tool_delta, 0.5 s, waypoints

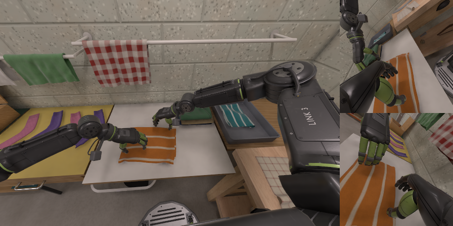R -39 497 393, -6 100 2, -94 -6 34, 64, tips 15 7 125, 21 86 125, 4 86 126, -13 87 122, -27 89 109. L -162 500 259, 2 100 1, -96 2 -29, 64, tips 15 -7 124, 21 -86 125, 4 -86 125, -13 -87 121, -27 -88 110. Base. Head -8 45. Camera 587, 0 71 71, 100 0 0

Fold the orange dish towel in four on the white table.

R498562540507501467500t500500500i500500500m500500500r500500500l500500500 L509454533497501535501t500500500i500500500m500500500r500500500l500499500 B500500500 E499500
